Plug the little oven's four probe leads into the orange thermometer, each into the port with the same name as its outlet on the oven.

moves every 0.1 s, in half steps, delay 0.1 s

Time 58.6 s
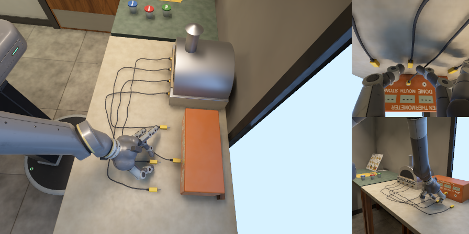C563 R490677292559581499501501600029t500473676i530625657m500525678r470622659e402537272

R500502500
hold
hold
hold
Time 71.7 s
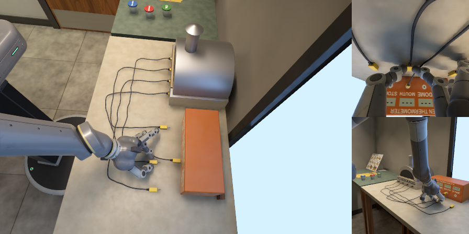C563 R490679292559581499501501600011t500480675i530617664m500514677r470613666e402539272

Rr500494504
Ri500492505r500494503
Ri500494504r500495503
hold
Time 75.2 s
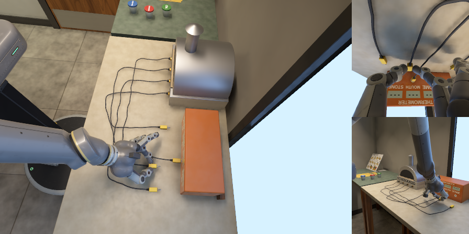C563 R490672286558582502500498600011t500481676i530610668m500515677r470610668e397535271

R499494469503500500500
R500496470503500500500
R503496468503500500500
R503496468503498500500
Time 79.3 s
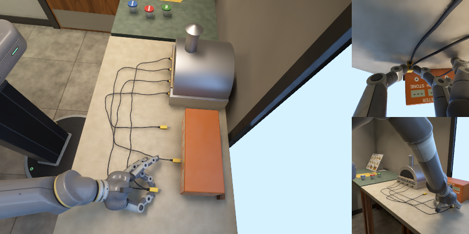C563 R491678266572569506500492600010t500481675i530606670m500515678r470606670e372562250

R501476501i500494503r500494503
R501472504t500507498i500492504m500489496r500492504
R501470510t500505498i500493504m500492497r500493504
R500470518i500494503r500494503
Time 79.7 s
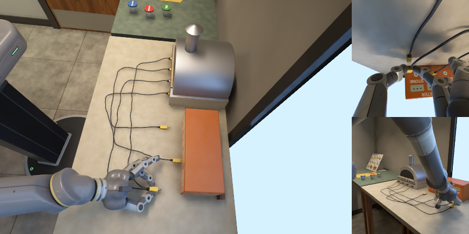C563 R492673266572569506500492600009t500481675i530600673m500514677r470600673e372558251

R503476524
R504486526
R504494529499498501500
R504496534
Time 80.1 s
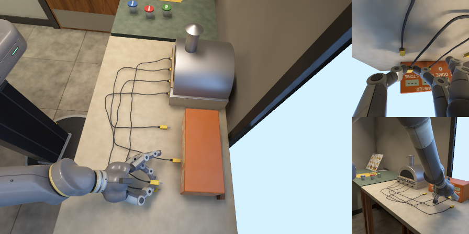C563 R492668272572569506500492600010t500481675i530596676m500514677r470596676e373552253

R505496538
R505498541499498501500
R506498543
R511496544
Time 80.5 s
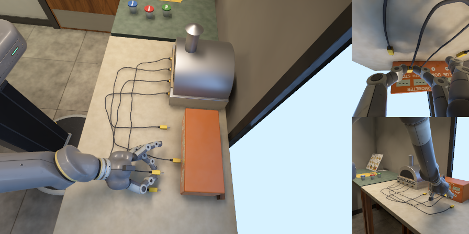C563 R493668281571570506498493600010t500481675i530596676m500514677r470595676e378548256

R511498544e528492513
R511498544499498501500
R512500543
R513502542499498501500e531496513
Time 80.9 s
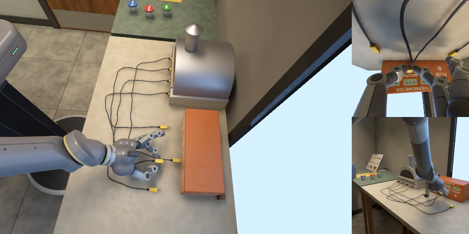C563 R495667290571570507497493600010t500481675i530595676m500514677r470595676e385546259

R515504540499498501500
R516506539
R515506535499498501500
R515506532
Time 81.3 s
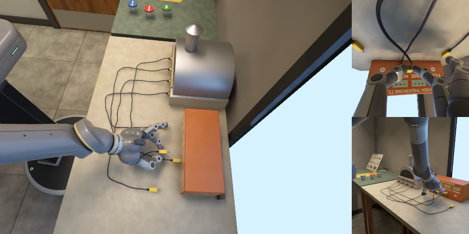C563 R499668299570571507496494600010t500481675i530595676m500514677r470595676e392545262

R514506528
R514506525
R516508521
R516510521
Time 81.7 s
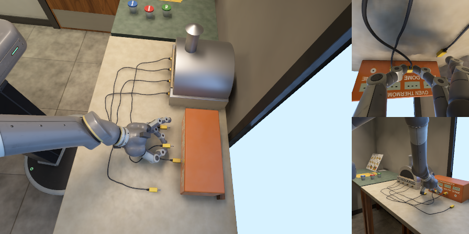C563 R502670305570571507496494600010t500481675i530595676m500514677r470595676e399546266

R513512518
R512512513
R507506507
hold
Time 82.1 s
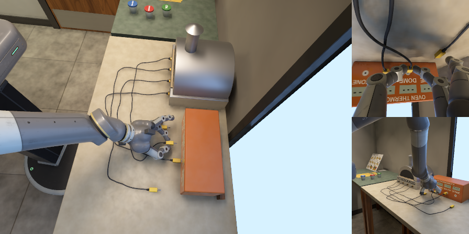C563 R505672309570571507496494600010t500481675i530595676m500514677r470595676e403548268

hold
hold
R501500499
hold
hold
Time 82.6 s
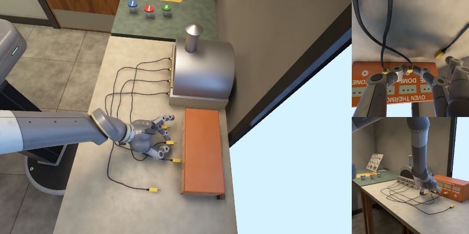C563 R505672309570571507496494600010t500481675i530595676m500514677r470595676e404548268

hold
R503500500
R506498500
R507500499499502501500e507500505
R510500499
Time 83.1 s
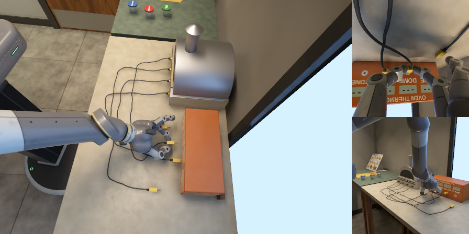C563 R506672308570571507496494600010t500481675i530595676m500514677r470595676e404548268

R508500500
R507500499
R507498499499502501500
R507498499
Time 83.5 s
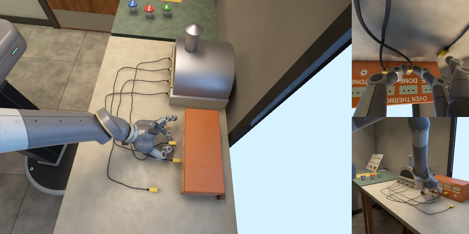C563 R508672308570572506497495600010t500481675i530595676m500514677r470595676e406548269

hold
hold
hold
hold
